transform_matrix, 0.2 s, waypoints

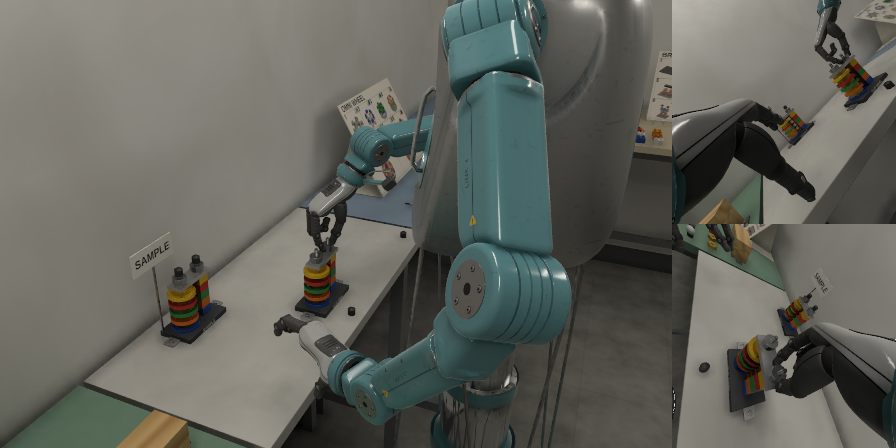R 346 -72 127, 0 0 -100, 75 66 0, 6, tips 3 31 124, 25 60 125, 6 45 70. L 274 250 82, 55 -33 -77, -66 40 -64, 96, tips 15 12 123, 21 -106 124, 4 -106 125. Base. Camera -36 970 710, 30 -85 -44, -94 -33 0
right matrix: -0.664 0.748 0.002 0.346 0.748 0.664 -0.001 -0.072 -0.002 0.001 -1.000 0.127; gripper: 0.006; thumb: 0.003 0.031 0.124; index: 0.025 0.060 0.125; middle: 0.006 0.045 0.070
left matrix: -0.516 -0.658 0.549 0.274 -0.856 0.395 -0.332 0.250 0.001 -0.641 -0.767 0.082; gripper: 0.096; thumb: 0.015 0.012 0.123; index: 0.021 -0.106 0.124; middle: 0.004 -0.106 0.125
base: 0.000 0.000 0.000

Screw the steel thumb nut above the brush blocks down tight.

right matrix: -0.662 0.750 0.003 0.347 0.750 0.662 -0.002 -0.073 -0.003 0.001 -1.000 0.127; gripper: 0.000; thumb: 0.017 0.037 0.123; index: 0.018 0.054 0.123; middle: 0.006 0.045 0.069
